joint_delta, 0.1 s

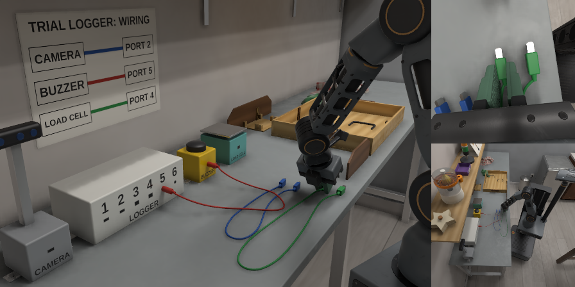R joints 88 15 135 -57 37 125, -26 -342 20, -50 -14 -85, -27 96 0, 13. Torso joints 455. Base. Camera 753 266 481, -54 -77 -34, -81 58 0

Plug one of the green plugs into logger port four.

R498490499515508480488 B500500500
